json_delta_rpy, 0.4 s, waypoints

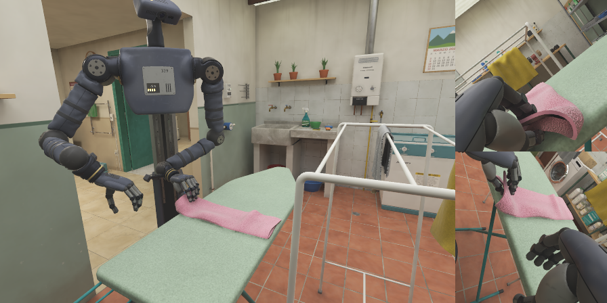R 379 -145 971, 1 8 -100, 0 100 8, 50, tips 15 14 124, 21 80 126, 4 79 126, -12 80 122, -28 82 109. L 267 76 917, 54 32 -77, -66 -40 -63, 8, tips 14 -32 126, 21 -57 127, 4 -54 126, -13 -51 122, -28 -55 110. Camera 1171 -4 1323, -94 26 -23, 27 96 -3

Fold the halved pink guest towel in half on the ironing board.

{"right": {"position": {"x": 0.0, "y": 0.1, "z": 0.0}, "thumb": {"thumb_x": 0.2, "thumb_y": -0.3, "thumb_z": -0.2}, "index": {"index_x": -0.9, "index_y": -0.3, "index_z": -0.4}, "middle": {"middle_x": 0.0, "middle_y": -0.4, "middle_z": -0.4}, "ring": {"ring_x": 0.0, "ring_y": 0.1, "ring_z": 0.0}, "little": {"little_x": -0.8, "little_y": -0.6, "little_z": 0.4}}, "left": {"position": {"x": -2.2, "y": -0.9, "z": -1.8}, "grip": 0.00, "thumb": {"thumb_x": 1.1, "thumb_y": -14.1, "thumb_z": -3.3}, "index": {"index_x": 0.0, "index_y": 9.4, "index_z": -1.8}, "middle": {"middle_x": 0.0, "middle_y": 6.5, "middle_z": -1.0}, "ring": {"ring_x": 0.1, "ring_y": 4.0, "ring_z": 0.2}, "little": {"little_x": 0.2, "little_y": 6.9, "little_z": 0.0}}}
